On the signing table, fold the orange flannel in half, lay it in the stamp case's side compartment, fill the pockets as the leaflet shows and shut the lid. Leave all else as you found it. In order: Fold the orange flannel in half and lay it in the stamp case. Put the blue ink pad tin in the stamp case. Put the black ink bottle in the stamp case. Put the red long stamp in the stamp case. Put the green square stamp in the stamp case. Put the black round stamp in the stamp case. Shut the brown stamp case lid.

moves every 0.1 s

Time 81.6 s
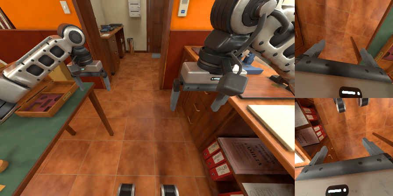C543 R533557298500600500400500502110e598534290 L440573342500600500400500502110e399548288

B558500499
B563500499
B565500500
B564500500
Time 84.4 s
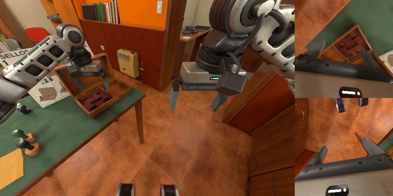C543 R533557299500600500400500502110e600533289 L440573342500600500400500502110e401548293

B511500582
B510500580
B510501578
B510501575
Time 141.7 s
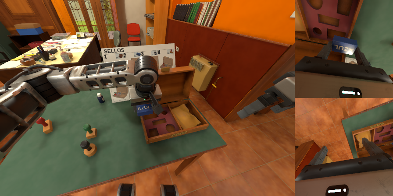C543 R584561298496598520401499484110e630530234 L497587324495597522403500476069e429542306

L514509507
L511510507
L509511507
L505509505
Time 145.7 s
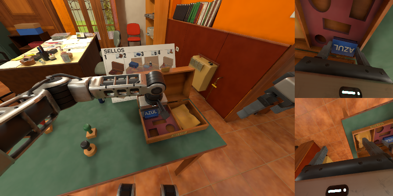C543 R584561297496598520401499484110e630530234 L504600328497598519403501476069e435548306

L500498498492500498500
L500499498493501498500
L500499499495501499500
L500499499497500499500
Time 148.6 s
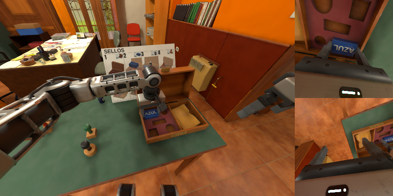C543 R584561298496598520401499484110e630530234 L504602328501600502403502477069e435550305

hold
hold
hold
L500497500
L500495500
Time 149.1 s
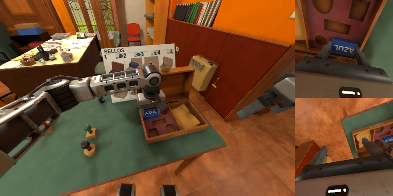C543 R584561298496598520401499484110e630530234 L504601328501600502403502477069e435550306

L500494500
L500494500
L500494500
L500496501
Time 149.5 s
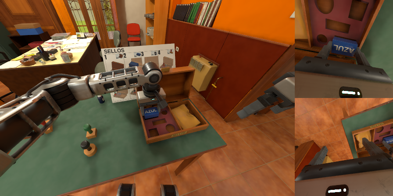C543 R584561298496598520401499484110e630530234 L504598328501600502403502477069e435549306

L500500501
L500503500
L500504500
L500505500
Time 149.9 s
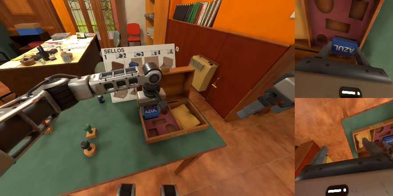C543 R584561298496598520401499484110e630530234 L504599328501600502403502477069e435549306

L500505500
L500505500
L500505500
L500507500
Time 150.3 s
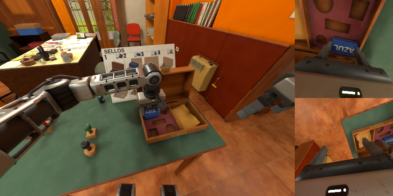C543 R584561298496598520401499484110e630530234 L504600328501600502403502477069e435550306

L500508500
L500508500
hold
L500506501
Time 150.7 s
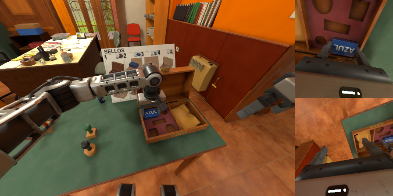C543 R584561298496598520401499484110e630530234 L505601328501600502403501477070e435550306

hold
hold
L500503501
L501501501e500497501
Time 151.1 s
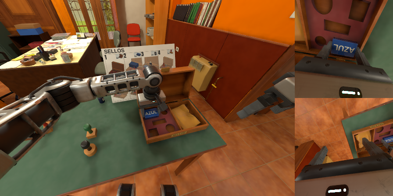C543 R584561298496598520401499484110e630530234 L505601328501600502403501477069e435551306

L501501500
L501501499
L501502498
L501503499
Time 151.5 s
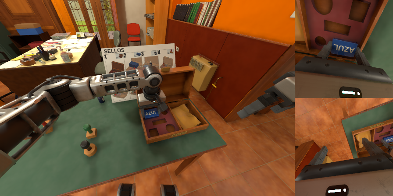C543 R584561298496598520401499484110e630530234 L505602327501600502403502477069e435550306

L501503500
L501504501
L500505502
L500506503
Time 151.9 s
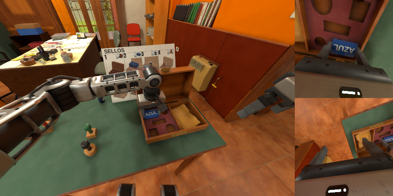C543 R584561298496598520401499484110e630530235 L505602328501600502403502477069e435550306

L500507503
L500507502
L500508502
L500509502
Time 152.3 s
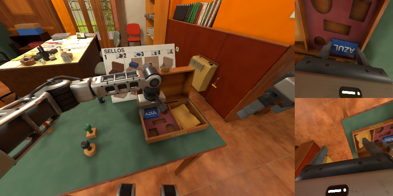C543 R584561298496598520401499484110e630530235 L505603328501600501403501476070e435550306

hold
hold
L500509502501500499500
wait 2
L499509502
L499509503
L499509504
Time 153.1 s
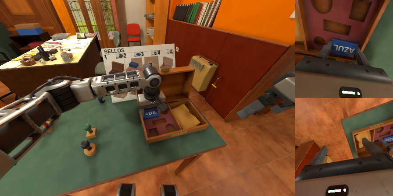C543 R584561298496598521401499484110e630530235 L505603328501600501403501476069e435550306

L499510505
hold
L499511505
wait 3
L499508504
L499505503
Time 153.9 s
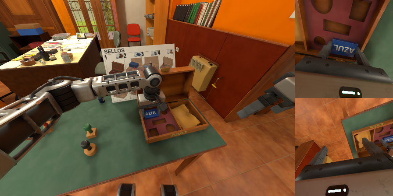C543 R584561298496598521401499484110e630530235 L505603328501600500403501476069e436550306

L499502503
L500500502502500499514
L500499502501500499505
L497500501500501500496
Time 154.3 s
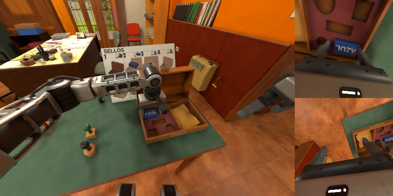C543 R584561297496598520401499484110e630530234 L505602328502600501403502476083e435550305

hold
L500500501501500500500
L499500501501500501497
hold
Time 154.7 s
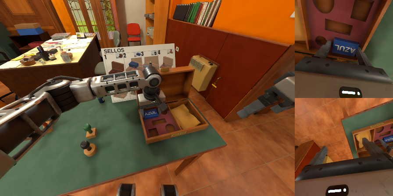C543 R584561298496598520401499484110e630530234 L505602328501600502403502476075e435550306

L500497501
L501496501
L501497501
hold
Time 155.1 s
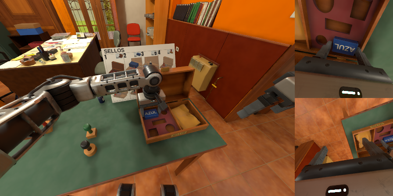C543 R584561298496598520401499484110e630530234 L505601329501600502403502477074e435550306

hold
L500500500500500500492
L499500500
hold
L501500500500500499492
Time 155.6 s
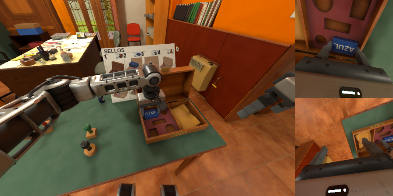C543 R584561298496598520401499484110e630530234 L504601329501600502403501476070e435550306

hold
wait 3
L501501500
L500503500
L500505500
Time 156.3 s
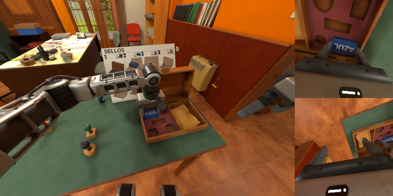C543 R584561298496598520401499484110e630530234 L504601329502600502403502476069e435550306

L500507500
hold
hold
hold
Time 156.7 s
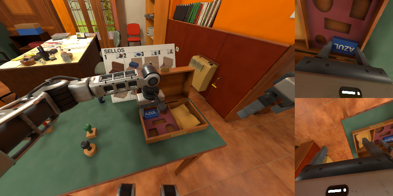C543 R584561298496598520401499484110e630530235 L504602329503600502403503476069e434550306

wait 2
L500503500
L500500500
L500499500
hold
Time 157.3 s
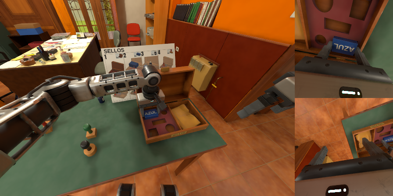C543 R584561297496598520401499484110e630530234 L504601328502600502403502476069e434550305

hold
L500500500500500500509
hold
hold
L500500500500500500509
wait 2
L500498500
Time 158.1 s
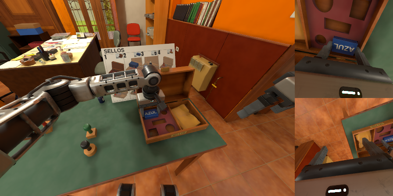C543 R584561298496598520401499484110e630530234 L504602329502600502403502476070e435550305

L500496500
L500496500
hold
hold
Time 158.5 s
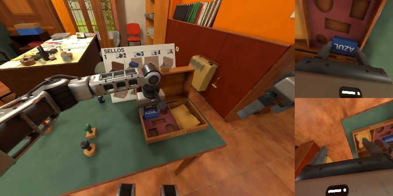C543 R584561298496598520401499484110e630530234 L504600328502600502403502476070e435550306

hold
L500503500
L500505500500500500514
L500504500500500500505
hold
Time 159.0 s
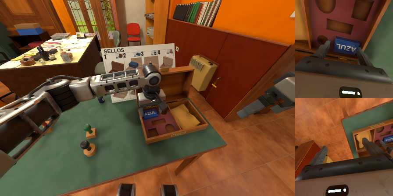C543 R584561298496598520401499484110e630530234 L504601329502600502403502476078e435550305

hold
L500501500
hold
L500500500
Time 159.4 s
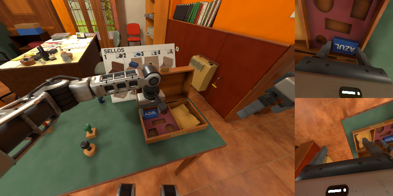C543 R584561298496598520401499484110e630530234 L504602329502600502403502476075e435550305

L501496500
L501492499
L501487499
L500486499
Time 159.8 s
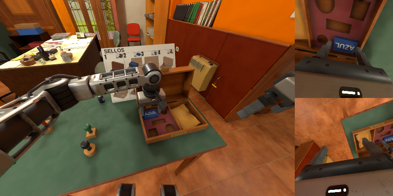C543 R584561298496598520401499484110e630530234 L505599328502600502403502476075e435549306

L500490499
hold
hold
hold
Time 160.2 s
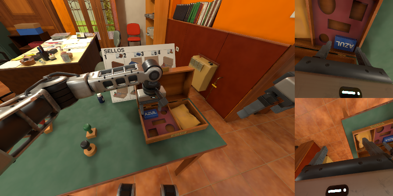C543 R584561298496598520401499484110e630530234 L505596328502600502403502476075e435548306

L501496497501500501500
L501490493502501501500
L498483488504501502500e497487502
L494480486504501502500
